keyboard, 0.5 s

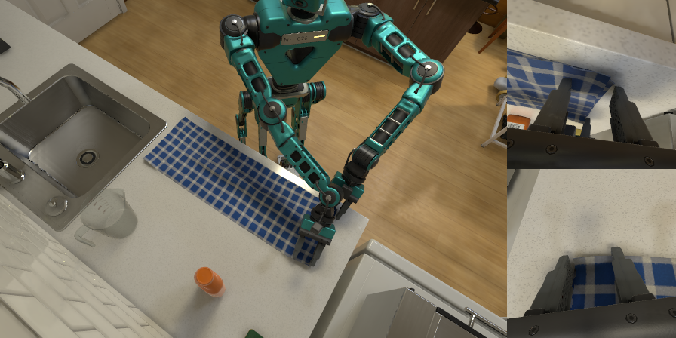R 188 910 166, -30 64 -70, -93 -4 36, 46. L 288 912 315, -33 79 -52, 87 4 -50, 46. Camera 933, 3 89 45, 100 -4 0

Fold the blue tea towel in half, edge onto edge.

R> f4 x10 L> f4 x40
